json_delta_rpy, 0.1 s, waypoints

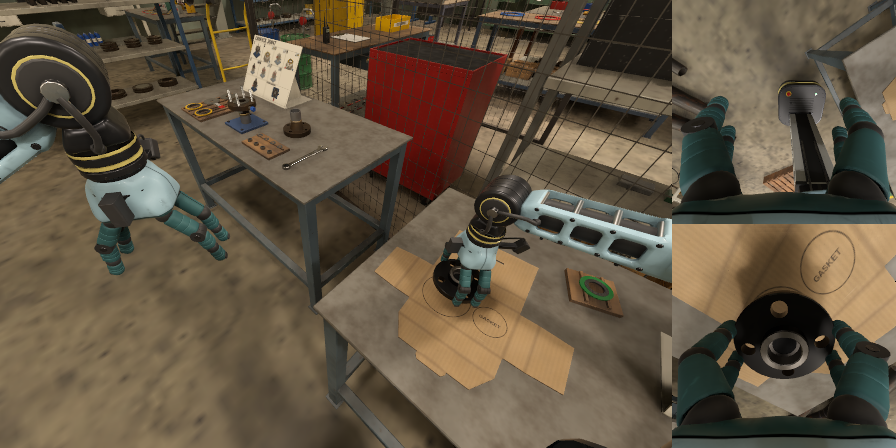R 420 -345 81, 0 0 -100, -97 23 0, 94, tips 20 -54 131, 19 56 132, -19 56 132, -19 -55 132. L 419 165 292, 0 0 -100, 0 -100 0, 112, tips 19 66 131, 19 -66 131, -19 -66 131, -19 66 131. Base. Camera 135 -17 584, 70 -13 -70, -18 -98 0

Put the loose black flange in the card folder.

{"right": {"position": {"x": 1.9, "y": 4.1, "z": -22.9}, "rotation": {"roll": 0.3, "pitch": -0.1, "yaw": 0.0}, "grip": 0.71, "thumb": {"thumb_x": -1.8, "thumb_y": 34.0, "thumb_z": -1.0}, "index": {"index_x": 3.0, "index_y": -52.0, "index_z": -5.0}, "middle": {"middle_x": 3.0, "middle_y": -51.0, "middle_z": -6.0}, "ring": {"ring_x": 3.0, "ring_y": 49.0, "ring_z": -5.0}}, "left": {"position": {"x": -0.8, "y": 0.0, "z": 0.3}, "rotation": {"roll": -0.1, "pitch": -0.1, "yaw": 0.0}}, "base": {"forward": 0.5, "left": 0.3, "turn_left": 0.1}}
